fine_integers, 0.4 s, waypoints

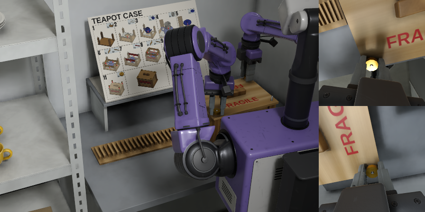R 663 -175 176, 0 0 -100, 100 9 0, 26. L 473 22 175, 0 0 -100, -32 -95 0, 24. Base. Camera -870 629 1133, 80 -24 -54, -28 -96 1
66258,-17452,17568,-21169,-23212,-46,2570,47336,2220,17490,-30980,5121,-45,2429,0,0,0

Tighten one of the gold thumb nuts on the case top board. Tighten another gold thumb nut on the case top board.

66053,-17433,17561,-29736,-10133,-78,28,47429,2143,17366,-24413,19749,-24,33,-8,0,-4
